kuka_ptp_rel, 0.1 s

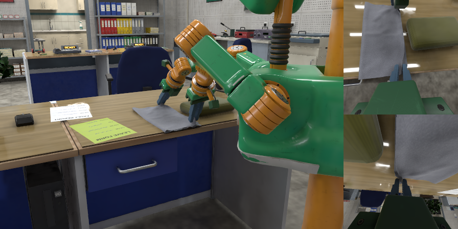R joints 116 60 -122 97 -124 70 86, 492 -381 163, 54 -46 -71, 65 76 1, 8. L joints 129 -17 -109 93 101 -38 70, 307 -196 164, 29 -46 -84, -70 -70 15, 10. Torso joints 580. Camera 67 771 476, 30 -91 -29, -95 -31 -1

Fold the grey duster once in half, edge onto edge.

R: PTP_REL {A1 0.09, A2 0.07, A3 0.03, A4 -0.01, A5 0.14, A6 0.04, A7 -0.18}
R: GRIP(18.2)
L: PTP_REL {A1 0.38, A2 0.27, A3 -0.35, A4 0.98, A5 -0.85, A6 0.90, A7 1.23}
L: GRIP(17.7)
